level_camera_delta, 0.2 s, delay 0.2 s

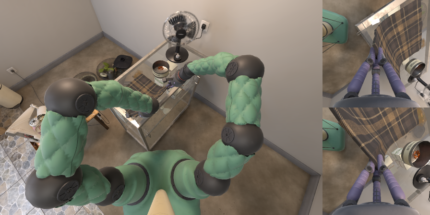R 49 780 557, -45 88 15, -65 -44 62, 7. L -119 780 358, -30 92 26, -69 -39 60, 5. Camera 925, 0 89 46, 100 0 0

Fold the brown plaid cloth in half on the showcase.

R465440534467495475498 L462439533473500469499
